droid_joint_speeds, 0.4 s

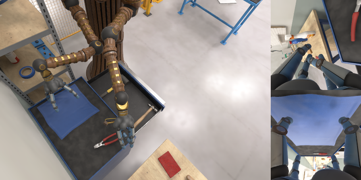R joints -39 75 72 93 -49 -107 -131, 824 -187 1061, 30 30 -91, -5 95 30, 195, tips 0 -110 179, 110 0 179, 0 109 179, -109 0 179. L joints -20 105 130 52 -113 -20 28, 1113 279 1110, 77 18 -62, -24 -81 -54, 0, tips 0 -28 161, 32 -5 189, -1 -36 190, -32 -4 189. Torso joints 328. Camera 1326 240 2147, -49 7 -87, -3 99 10

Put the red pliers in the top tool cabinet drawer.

[0.00, 0.00, 0.00, 0.00, 0.00, 0.00, 0.00, 0.00, 0.000, 0.000, 0.000, 0.000, 0.000, 0.000, 0.000, 0.000, 0.000, 0.000, 0.000, 0.000, -0.06, -0.09, -0.05, -0.08, -0.27, -0.03, 0.00, 1.00, 0.000, 0.003, 0.000, 0.000, 0.000, 0.000, 0.000, -0.003, -0.001, 0.000, 0.000, 0.000, -0.003]
